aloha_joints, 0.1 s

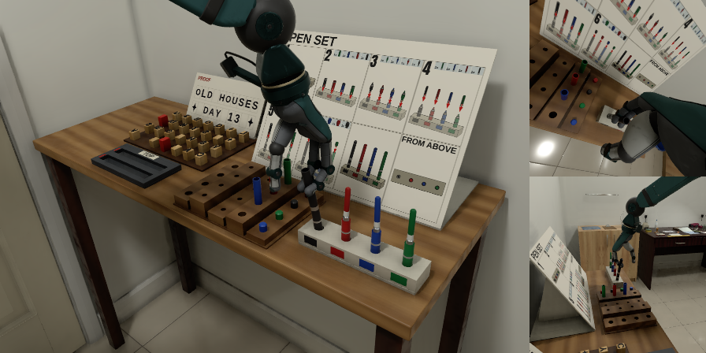R joints 20 40 84 41 -22, 613 -196 923, -39 -10 -92, 92 -1 -39, 40, tips 15 19 125, 23 73 125, 6 76 125. Torso joints 605. Camera 322 -692 1257, 39 78 -48, 88 -48 -7
[0.343, 0.691, 1.471, 0.714, -0.387, 0.42, 0.015, 0.019, 0.125, 0.023, 0.073, 0.125, 0.006, 0.076, 0.125, 0.605]

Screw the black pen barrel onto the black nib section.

[0.341, 0.694, 1.475, 0.724, -0.386, 0.26, 0.015, 0.019, 0.125, 0.015, 0.076, 0.125, 0.013, 0.062, 0.122, 0.605]
